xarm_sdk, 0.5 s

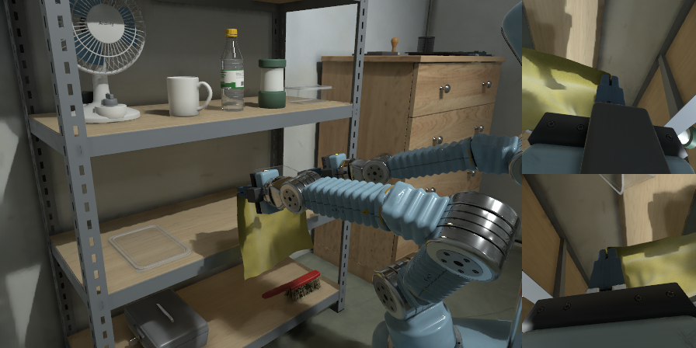R 357 423 621, 54 80 -25, -18 -18 -97, 2. L 198 580 622, 73 63 -27, 19 19 96, 2. Camera -692 465 942, 95 8 -29, 8 -100 0
right.set_servo_cartesian([356.6, 423.1, 621.4, -104.6, 2.7, -35.0])
right.set_gripper_position(17)
left.set_servo_cartesian([198.1, 580.1, 621.9, 105.8, 1.1, 130.9])
left.set_gripper_position(17)

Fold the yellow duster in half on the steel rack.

right.set_servo_cartesian([407.1, 473.2, 640.5, -100.1, 2.0, -33.5])
right.set_gripper_position(0)
left.set_servo_cartesian([248.8, 630.8, 641.0, 101.9, 0.9, 129.4])
left.set_gripper_position(0)
